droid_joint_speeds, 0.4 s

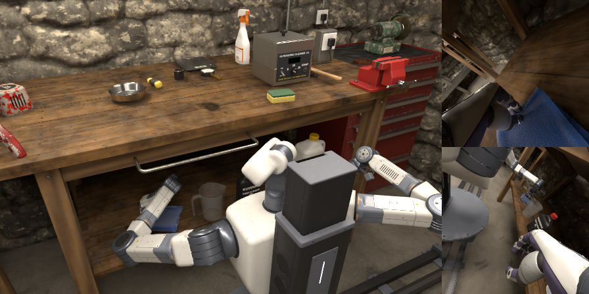R joints 81 137 -71 136 135 -76 -63, 198 -394 620, 0 -2 -100, 50 87 -1, 30, tips 15 24 125, 21 70 126, 4 69 125, -13 70 121, -28 72 109. L joints 56 39 -58 97 21 -106 92, 612 295 464, 6 8 -100, -58 -81 -10, 3, tips 15 -35 126, 22 -54 127, 4 -52 127, -13 -47 122, -28 -49 109. Torso joints 245. Base. Camera -574 456 1477, 79 -35 -50, -41 -91 -2

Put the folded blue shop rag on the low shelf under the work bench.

[0.00, 0.00, 0.00, 0.00, 0.00, 0.00, 0.00, 0.69, 0.000, 0.000, 0.000, 0.000, 0.000, 0.000, 0.000, 0.000, 0.000, 0.000, 0.000, 0.000, 0.000, 0.000, 0.000, 0.04, 0.02, -0.04, 0.02, 0.04, -0.01, 0.02, 1.00, 0.004, -0.041, -0.014, -0.004, 0.019, -0.008, 0.001, 0.007, -0.005, 0.000, 0.000, 0.000, 0.000, 0.000, 0.000, 0.000, 0.000, 0.000, 0.000]
